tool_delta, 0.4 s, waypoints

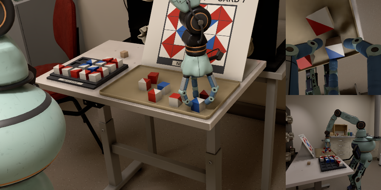R 115 553 1037, 0 100 0, 5 0 -100, 44, tips 0 -31 147, 26 15 146, -26 15 147. Base. Camera 1312, -4 45 89, 100 9 0

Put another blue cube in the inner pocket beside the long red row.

R500500503500500500491t500506500i496498500m504497500 B500500500
